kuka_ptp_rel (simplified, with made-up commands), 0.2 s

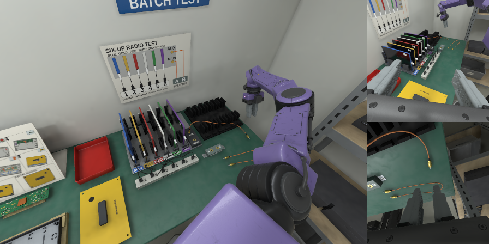R joints 118 81 34 45 70 116 -54, 297 -729 964, -34 16 -93, -43 -90 0, 22. L joints 149 108 40 127 -14 -76 128, 387 216 1185, 12 -95 -30, -98 -8 -17, 94. Torso joints 819. Base. Head -42 47. Camera 114 -53 1534, 50 -46 -73, -67 -74 0

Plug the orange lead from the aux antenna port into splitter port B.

R: PTP_REL {A1 0.45, A2 0.24, A3 -0.04, A4 0.31, A5 -0.48, A6 0.17, A7 0.08}
L: PTP_REL {A1 -0.04, A2 0.13, A3 0.09, A4 0.01, A5 0.01, A6 -0.14, A7 0.06}
SET_base({forward 31.4, left -0.6, turn_left -2.31})
